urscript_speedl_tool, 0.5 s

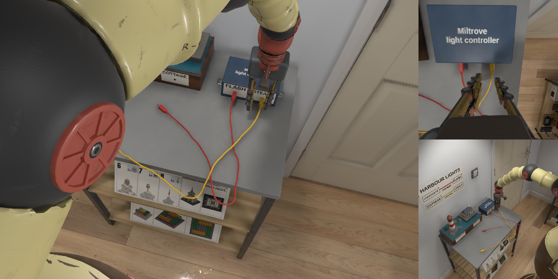R 163 720 568, 0 100 0, 98 0 -19, 33. Base. Camera 789, 3 85 52, 100 -3 0

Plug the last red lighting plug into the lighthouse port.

speedl(in_tool([-0.045, -0.240, -0.017, 0.00, 0.00, -0.90]), a=5)
rq_move(170)
set_base([0.000, 0.000, 0.000])
